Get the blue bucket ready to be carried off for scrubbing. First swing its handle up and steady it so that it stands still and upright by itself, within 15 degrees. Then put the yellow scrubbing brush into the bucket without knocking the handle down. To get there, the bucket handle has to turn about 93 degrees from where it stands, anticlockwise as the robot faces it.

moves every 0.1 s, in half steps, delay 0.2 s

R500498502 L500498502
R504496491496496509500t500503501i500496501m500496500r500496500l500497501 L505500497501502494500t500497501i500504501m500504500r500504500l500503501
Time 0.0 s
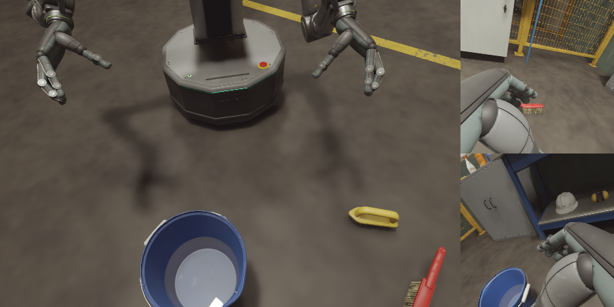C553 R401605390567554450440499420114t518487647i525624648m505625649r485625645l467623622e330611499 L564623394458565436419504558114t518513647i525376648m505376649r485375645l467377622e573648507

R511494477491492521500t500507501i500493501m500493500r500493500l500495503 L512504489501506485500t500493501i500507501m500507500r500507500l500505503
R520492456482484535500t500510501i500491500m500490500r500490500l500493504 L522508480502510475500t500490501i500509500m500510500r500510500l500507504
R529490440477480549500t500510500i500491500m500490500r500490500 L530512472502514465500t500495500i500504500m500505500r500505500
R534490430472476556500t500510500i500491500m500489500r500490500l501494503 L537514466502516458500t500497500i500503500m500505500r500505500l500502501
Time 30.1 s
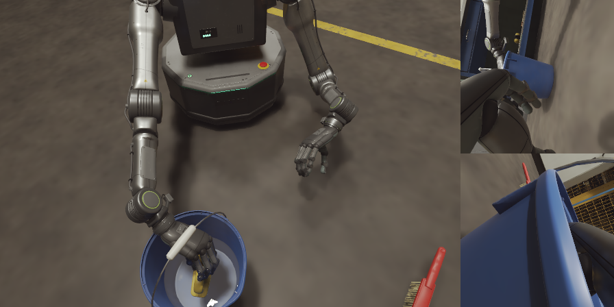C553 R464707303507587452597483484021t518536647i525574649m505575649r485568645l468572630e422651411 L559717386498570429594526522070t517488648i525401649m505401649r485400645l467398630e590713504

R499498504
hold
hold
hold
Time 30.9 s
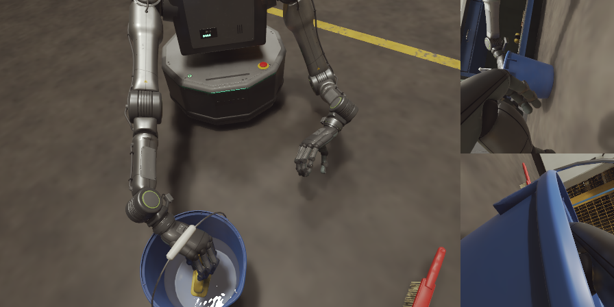C553 R464707303507587452597483483021t518535647i525574649m505575649r485568645l468572630e421651412 L559717386498570429594526522070t517488648i525401649m505401649r485400645l467398630e590713504

R496492501
R496492501t500500499i500501500m500502500r500502500l500502500
R496492501t500499500r500502500l500502500
R496490501t500496500i500504500m500504500r500505500l500505500
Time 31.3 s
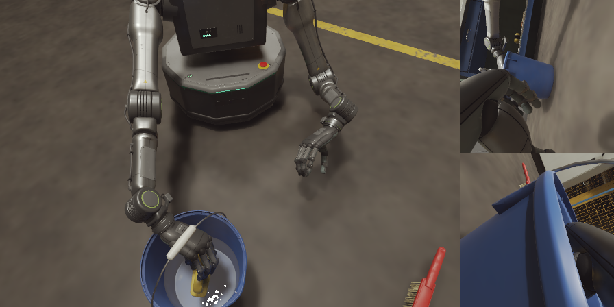C553 R463707303507587452597483484024t518534648i525575649m505576649r485569645l468572630e421652412 L559717386498570429594526522070t517488648i525401649m505401649r485400645l467398630e590713504

R496492501500502498500t500492501i500509500m500508500r500511500l500510500
R498494500503508495500t500490500i500512500m500511500r500511500l500516500
R498494500508518490500t500489500i500512500m500512500r500513500l500517500
R494490499512528483500t500489500i500511500m500511500r500513500l500513500
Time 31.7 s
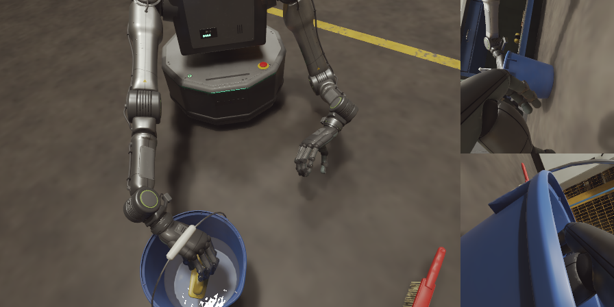C553 R463706303507587451597482483037t518528648i525582649m505582649r485578645l467581630e421651411 L559717386498570429594526522070t517488648i525401649m505401649r485400645l467398630e590713504

R489480497515536478500t500493500r500513500l500508500
R485472496517540475500
R480468495516542473500
R478466495514544474500
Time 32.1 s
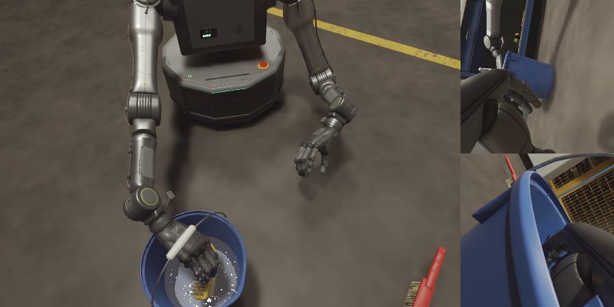C553 R462704303508590456592476468061t517516648i525595649m505595649r485594645l467598630e419655413 L559717386498570429594526522070t517488648i525401649m505401649r485400645l467398630e590713504

R476466495514544472500
R475464498512544472500
R473462498511544470500
R471460501511544470500
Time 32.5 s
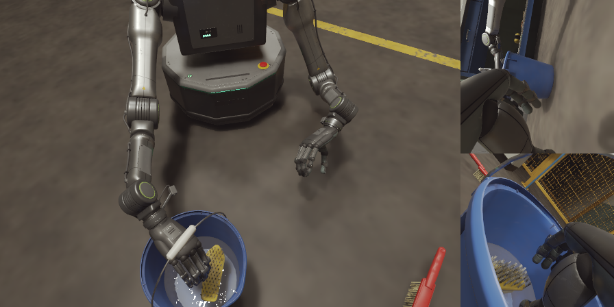C553 R459700302512592462577468446062t517516648i525595649m505595649r485596645l467598630e415662416 L559717386498570429594526522070t517488648i525401649m505401649r485400645l467398630e590713504

R469458501509542471500
R466454504509542469500
R463450507507542469500
R459444510507544469500
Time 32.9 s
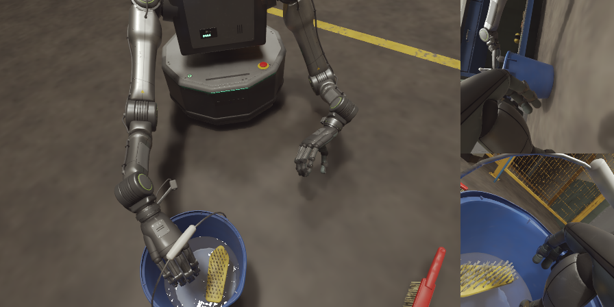C553 R454693302518592464554460426062t517516648i525595649m505595649r485596645l467598630e410669419 L559717386498570429594526522070t517488648i525401649m505401649r485400645l467398630e590713504

R454436513505544470500
R447428517503544468500
R441418520499544469500
R436410524497542470500
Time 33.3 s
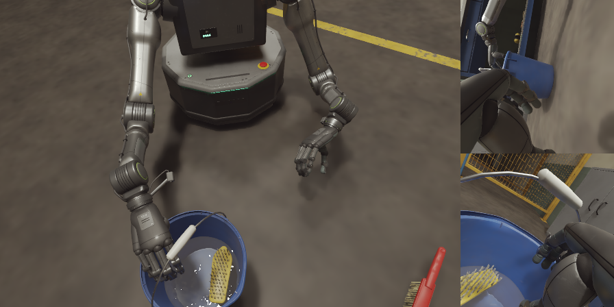C553 R447684304524589462528456415062t517516648i525595649m505595649r485596645l467598630e406674423 L559717386498570429594526522070t517488648i525401649m505401649r485400645l467398630e590713504

R434398524495542472500
R432390525496542474500
R432384525494542477500
R438390523493540479500
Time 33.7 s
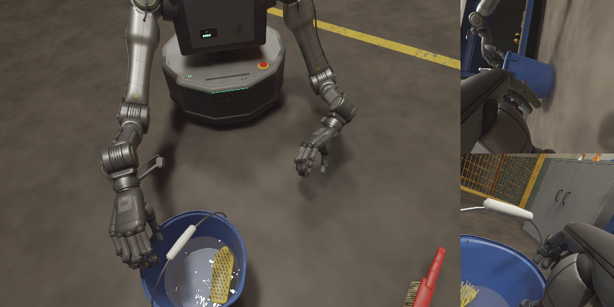C553 R439671306528585455504452412062t517516648i525595649m505595649r485596645l467598630e400677425 L559717386498570429594526522070t517488648i525401649m505401649r485400645l467398630e590713504

R447406521494534483500
R464434515495522489500
hold
hold
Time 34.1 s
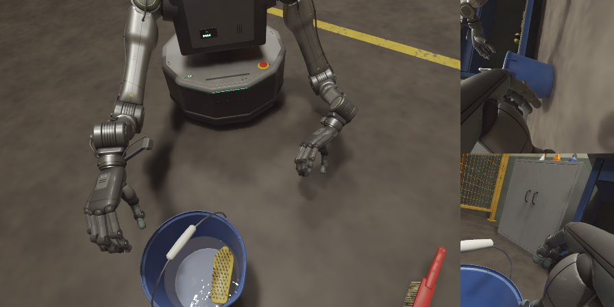C553 R429654310527580446479450416062t517516648i525595649m505595649r485596645l467598630e395675425 L559717386498570429594526522070t517488648i525401649m505401649r485400645l467398630e590713504

hold
hold
hold
hold
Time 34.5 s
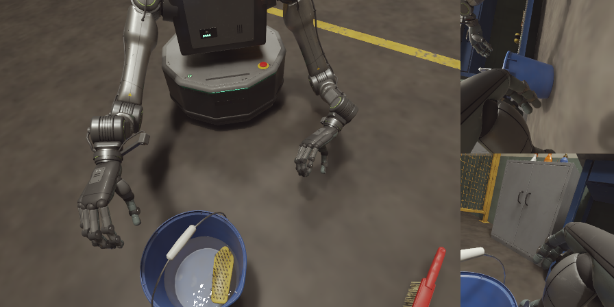C553 R428652310527579445478450416062t517516648i525595649m505595649r485596645l467598630e394675425 L559717386498570429594526522070t517488648i525401649m505401649r485400645l467398630e590713504

hold
R500498498
hold
hold
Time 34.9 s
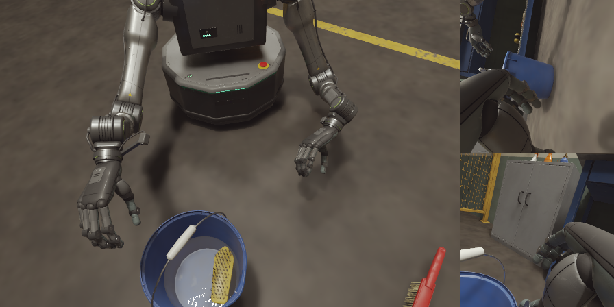C553 R428652310527579445478450416062t517516648i525595649m505595649r485596645l467598630e394675425 L559717386498570429594526522070t517488648i525401649m505401649r485400645l467398630e590713504

hold
hold
hold
hold
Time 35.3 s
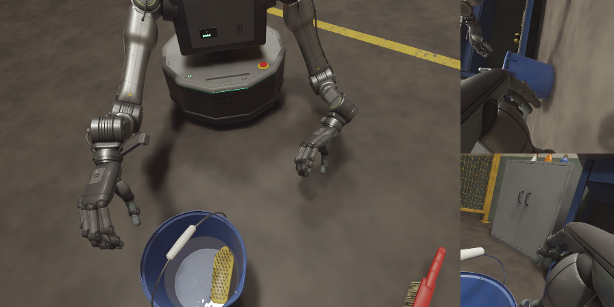C553 R428652310527579445478450416062t517516648i525595649m505595649r485596645l467598630e394674425 L559717386498570429594526522070t517488648i525401649m505401649r485400645l467398630e590713504

hold
hold
hold
hold
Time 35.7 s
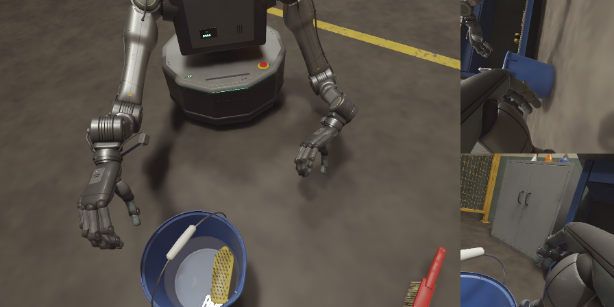C553 R428652310527579445478450416062t517516648i525595649m505595649r485596645l467598630e394674425 L559717386498570429594526522070t517488648i525401649m505401649r485400645l467398630e590713504

hold
hold
hold
hold
